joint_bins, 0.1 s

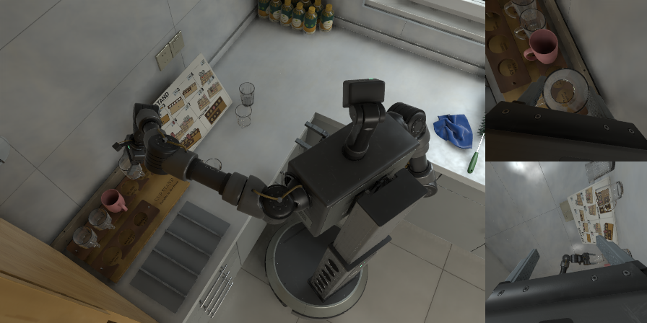R joints -27 19 -45 136 22 1 -93, 343 -84 196, 90 38 20, 12 21 -97, 110. L joints 102 36 -127 59 -77 -9 13, 634 575 189, 10 55 -83, 98 -18 0, 76. Torso joints 764. Base. Camera -254 535 1468, 43 -24 -87, -55 -83 -5

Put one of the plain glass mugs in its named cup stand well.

128 128 128 128 128 128 128 255 126 126 128 121 128 131 126 152 128 128 128 128
